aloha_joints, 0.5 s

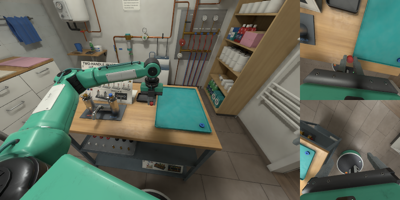R joints 102 82 -81 122 -77 107 -103, 420 -422 1042, 0 0 -100, -57 -82 0, 110. L joints 90 42 -81 109 93 -99 84, 539 169 972, -1 1 -100, 27 -96 -1, 21. Torso joints 559. Base. Camera 134 28 1359, 71 26 -65, 35 -94 0
[1.576, 0.726, -1.408, 1.910, 1.631, -1.732, 1.463, 0.19, 1.787, 1.433, -1.409, 2.132, -1.340, 1.866, -1.799, 1.00, 0.559, 0.000, 0.000, 0.000]

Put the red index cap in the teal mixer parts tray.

[1.536, 0.443, -1.460, 1.748, 1.556, -1.672, 1.575, 0.14, 1.787, 1.434, -1.409, 2.132, -1.340, 1.865, -1.799, 1.00, 0.559, 0.000, 0.000, 0.000]
